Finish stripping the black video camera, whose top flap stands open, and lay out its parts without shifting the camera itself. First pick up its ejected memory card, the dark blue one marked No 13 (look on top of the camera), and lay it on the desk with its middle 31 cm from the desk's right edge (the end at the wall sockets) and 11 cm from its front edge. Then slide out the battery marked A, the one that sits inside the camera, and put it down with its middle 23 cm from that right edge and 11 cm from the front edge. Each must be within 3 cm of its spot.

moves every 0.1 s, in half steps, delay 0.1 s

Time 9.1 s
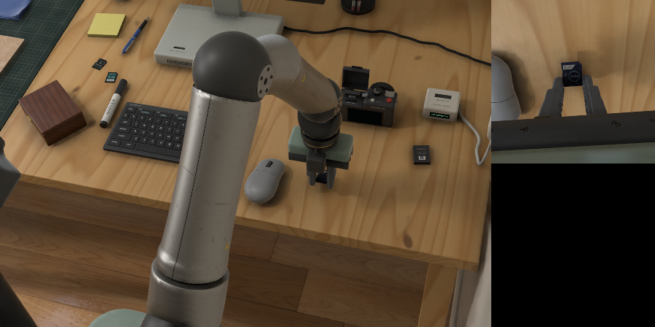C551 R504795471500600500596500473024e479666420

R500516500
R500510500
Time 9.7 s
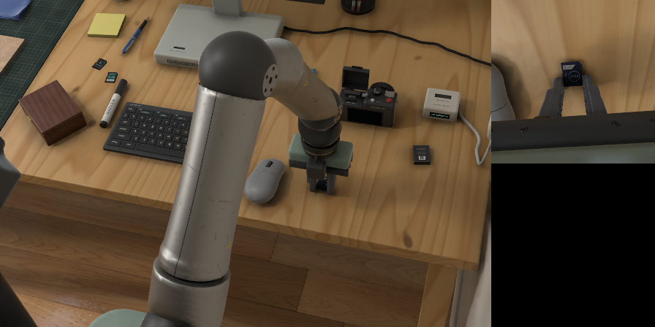C551 R504799471500600500596500473024e480668422

R500500500500500500510
hold
hold
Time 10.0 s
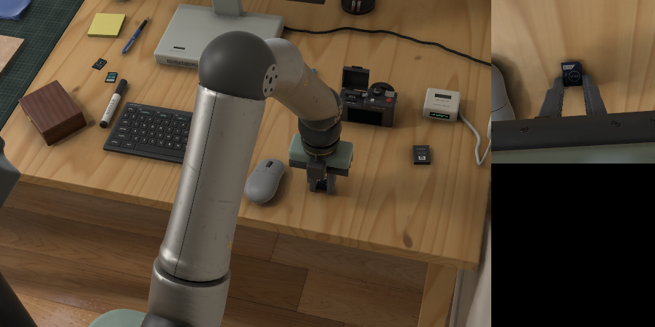C551 R504799471500600500596500473033e480668422

hold
hold
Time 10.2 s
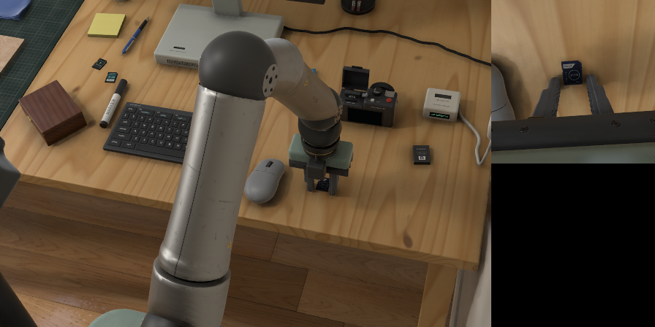C551 R504799471500600500596500473034e480668422

R500498500
R500492500
R500484500
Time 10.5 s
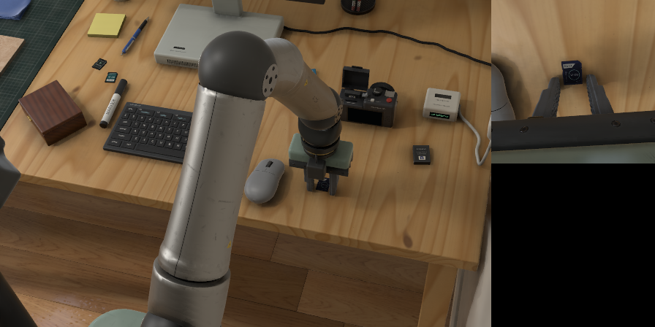C551 R504799471500600500596500473034e480668422

R499478499
R499474501
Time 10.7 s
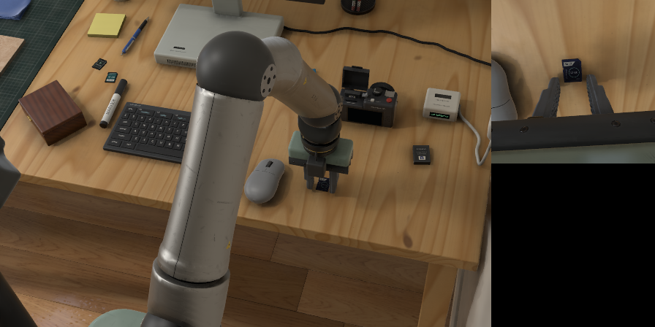C551 R504796470500600500596500473034e479666420

R500478500
R500488500
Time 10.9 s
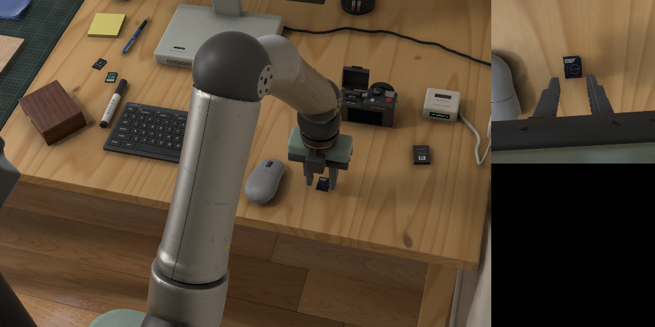C551 R504794471500600500596500473034e479666419

hold
hold
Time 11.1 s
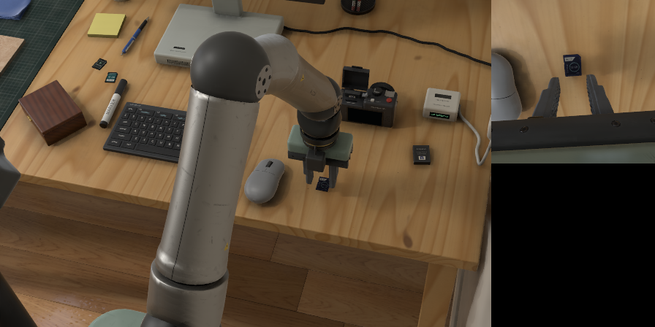C551 R504793471500600500596500473034e478665419

hold
R500498500500504500500
R500494500500512500500
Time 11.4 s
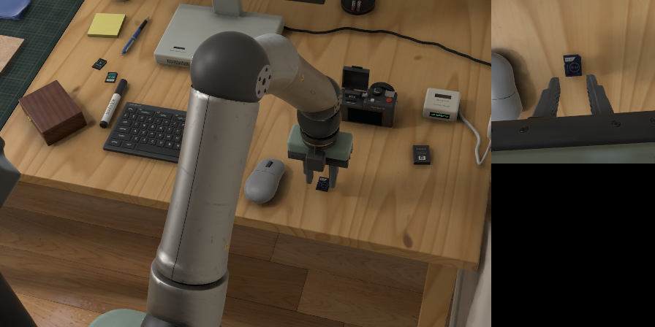C551 R504793471500600500596500472034e478665419

R500486500500520500500
R501482501500524500497
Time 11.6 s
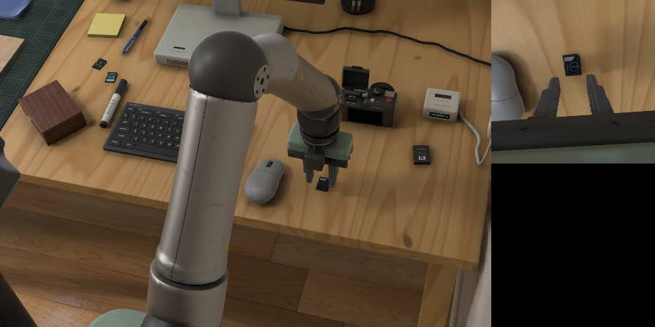C551 R504792471500600500594500467034e478665418

R503476503500530500500
R503472506500534500500
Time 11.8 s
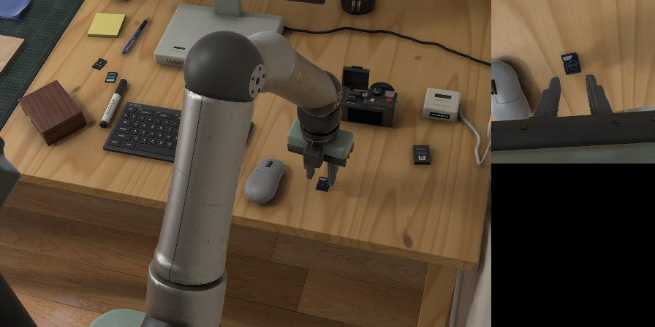C551 R504789471500600500589500454031e476663417

R503468509500536500497
R507466513500536500500
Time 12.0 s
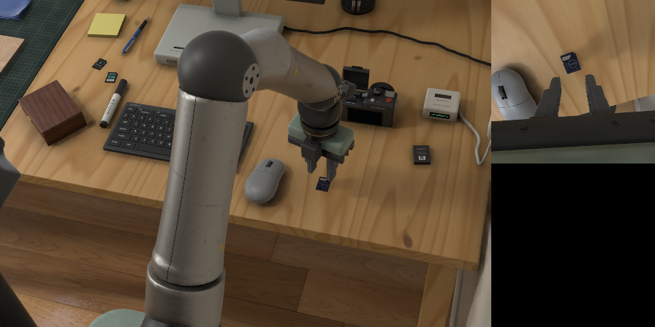C551 R505786472500600500584500445028e475663417

R508464517500536500497
R510464523500536500500
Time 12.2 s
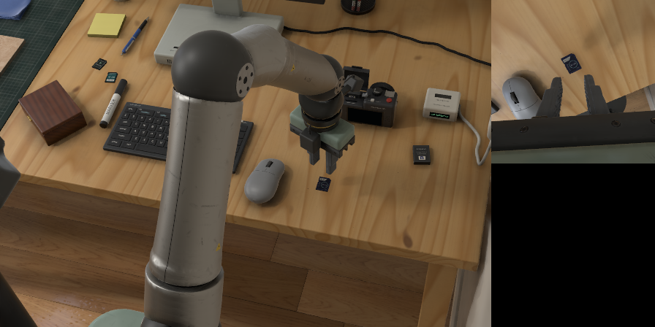C551 R506782474500600500575500434025e473662416

R513464529500536500497
R513466534500536500500
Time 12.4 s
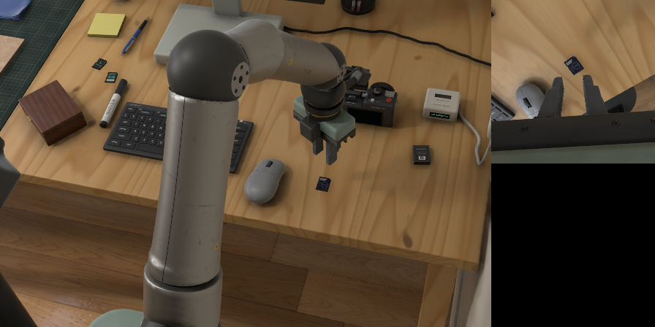C551 R507778477500600500565500424022e472661416

R516470540500536500497
R518474543500536500500
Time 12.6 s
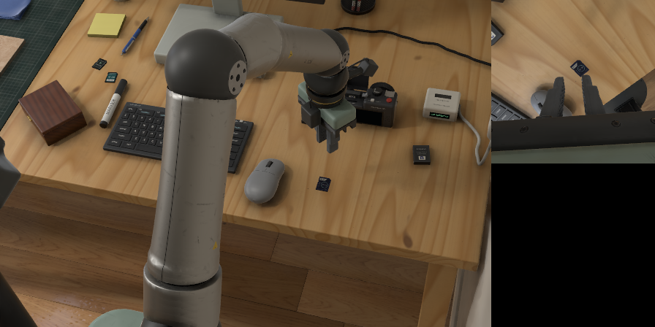C551 R509774482500600500554500416019e471662417

R520476547500536500500
R519478550500536500500
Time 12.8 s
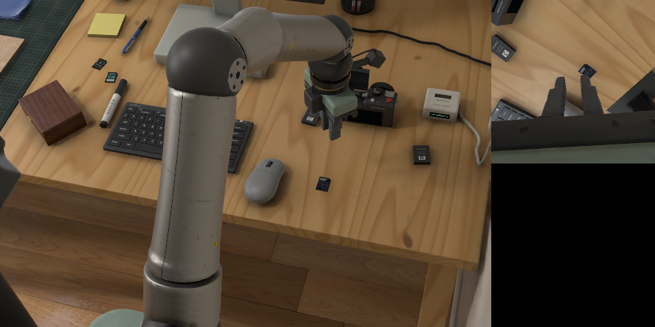C551 R511771487500600500541500409019e471664420

R521480552500536500500
R521484552500534500500
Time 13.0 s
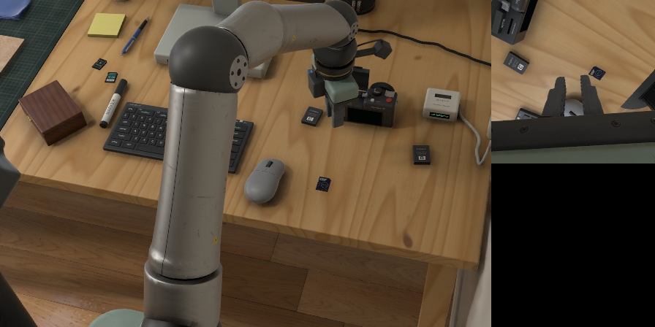C551 R514769493500600499528499404019e471666423

R521490552501534499500
R519494553501536499500
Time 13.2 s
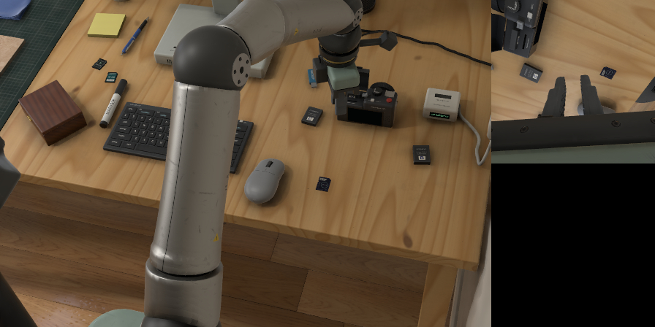C551 R517767500500600499511499401019e472671429

R519496553500536500500
R521500555500536500500
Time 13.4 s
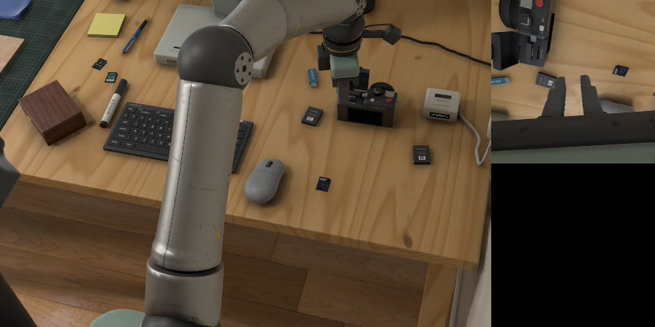C551 R518767505500600499501499400019e472673431

R519506550501532499500
R517512547501526499500
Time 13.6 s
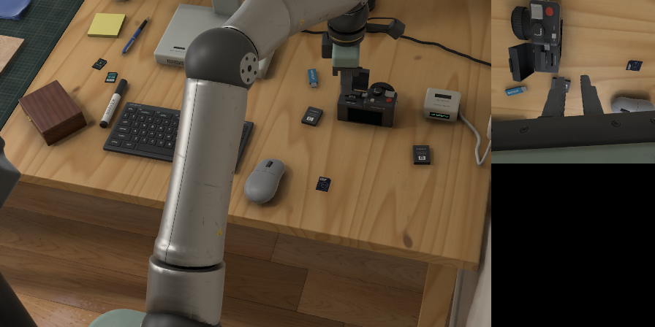C551 R522767512500600499484499401019e474680438

R515518543500520500500
R514524536500514500500
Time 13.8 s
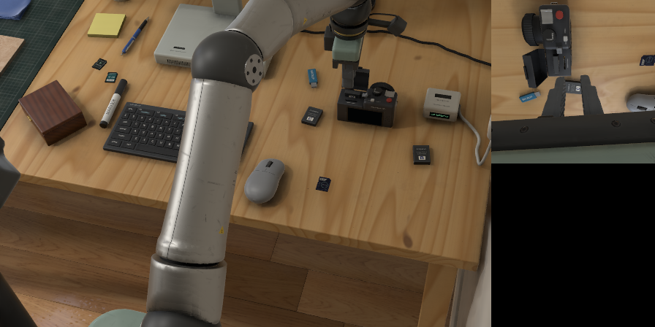C551 R523768516500600499478499402019e474683440

R510530526500508500500
R505532517
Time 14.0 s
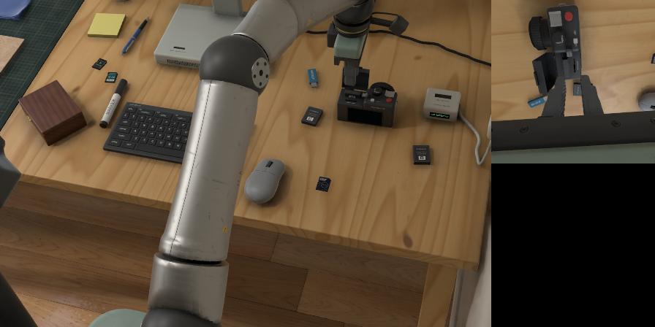C551 R524771519500600499473499404019e476688443

R503532509
R501530504
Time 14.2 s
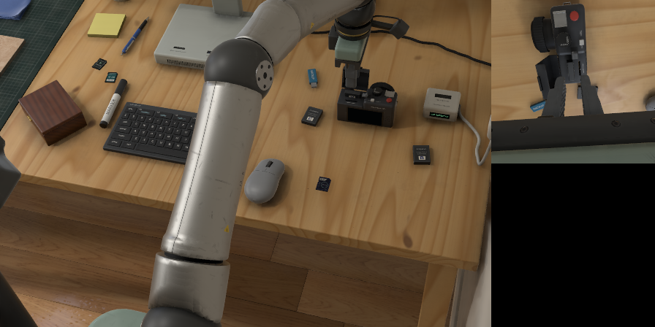C551 R525775521500600499473499404019e477692445

R500524503
R500520503
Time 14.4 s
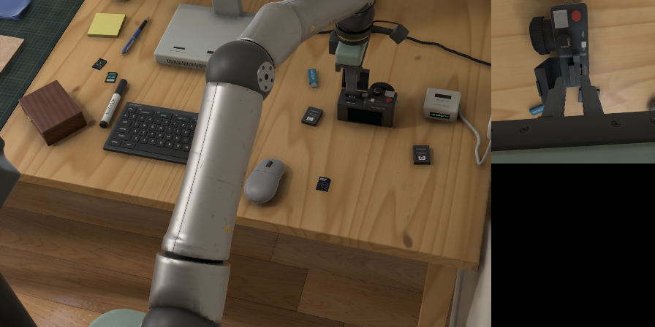C551 R525779521500600499473499404019e478694446

R500514500
R500508500
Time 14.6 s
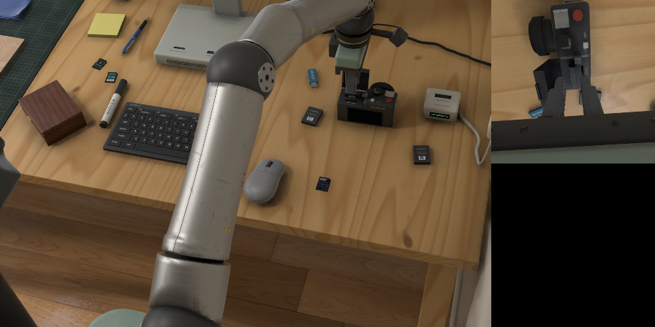C551 R525780521500600499473499404019e478695447

R500502500
hold
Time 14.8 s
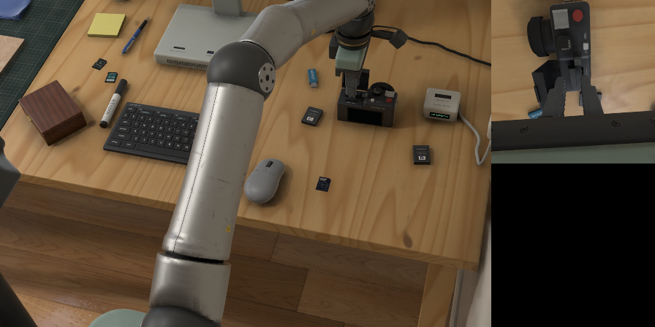C551 R525781521500600499473499404019e478695447

hold
R500504500
R500506500
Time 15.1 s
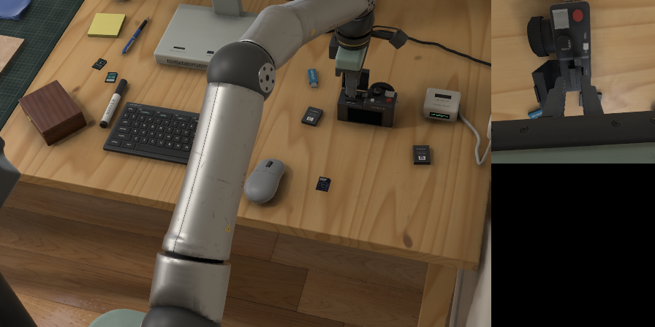C551 R525781521500600499473499404019e478695447

R500510500
R500512500
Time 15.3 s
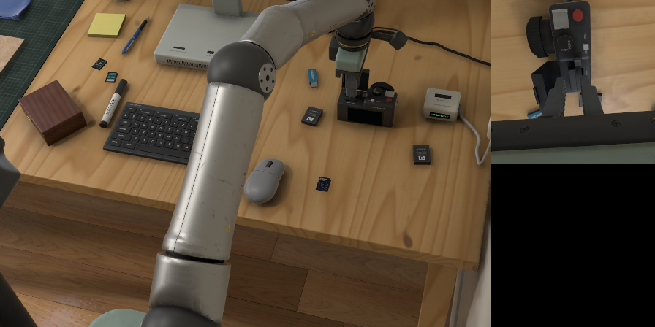C551 R525782521500600499473499404019e478695447

R500514500
R500514500
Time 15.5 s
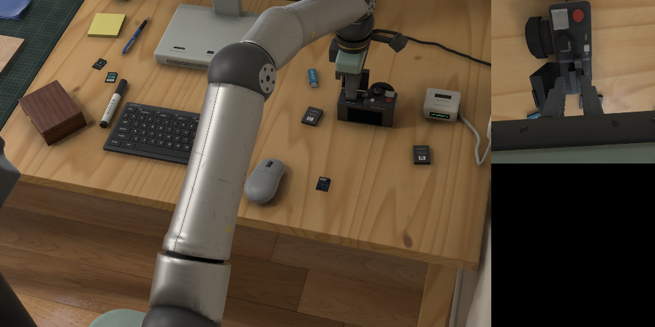C551 R525784521500600499473499404019e478696447

R500512500
R500508500
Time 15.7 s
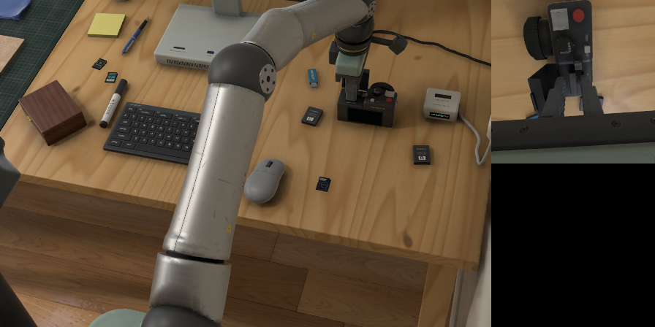C551 R525785521500600499473499404019e478696447

hold
hold
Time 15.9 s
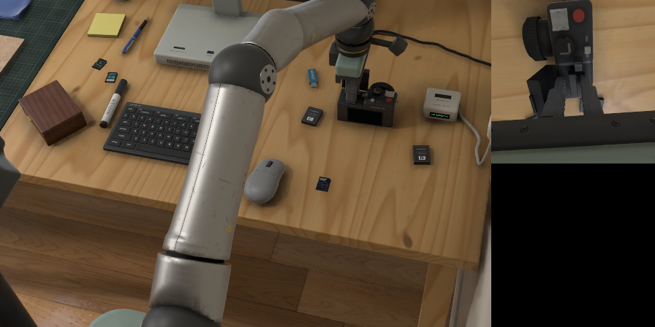C551 R525785521500600499473499404019e478696448

R500502500500500500495
hold
hold
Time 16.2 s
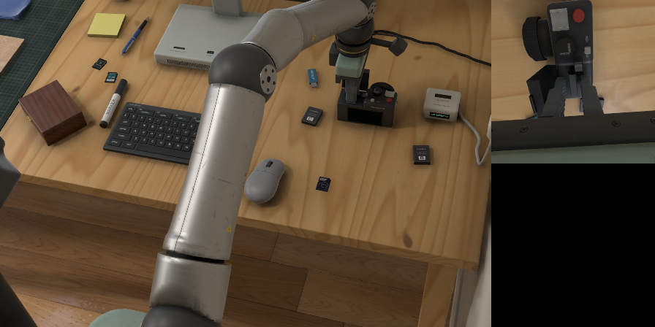C551 R525785521500600499473499404017e478696448

R500500500501500499496
hold
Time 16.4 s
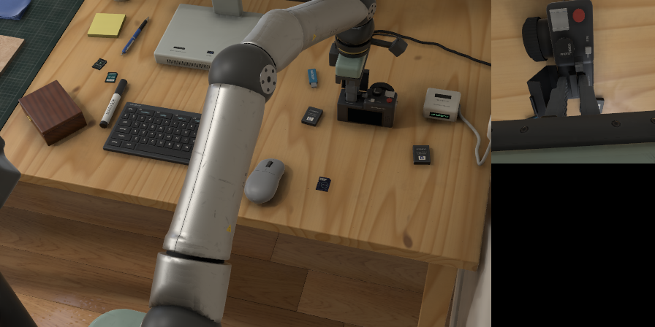C551 R525786521500600499473499404014e478697448

R500498500500500500497
hold
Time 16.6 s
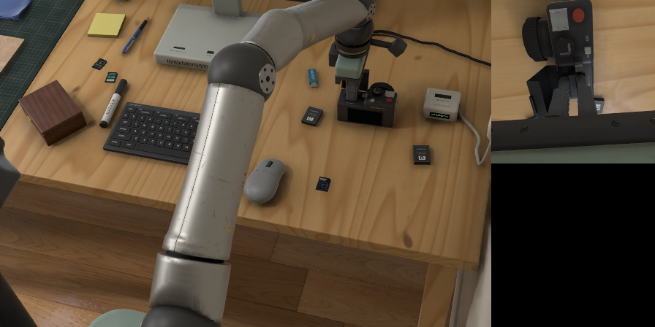C551 R525786521501600500473500404009e478696447

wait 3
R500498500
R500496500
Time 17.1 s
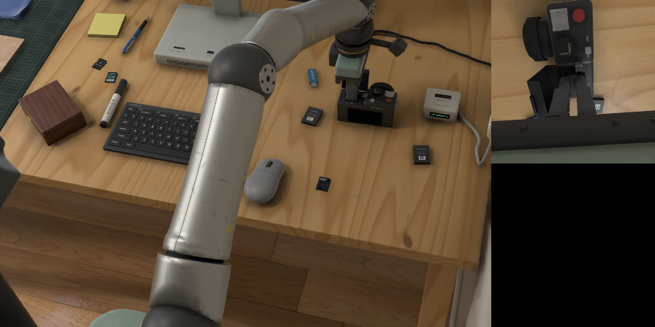C551 R525785521500600499473500404008e478696447

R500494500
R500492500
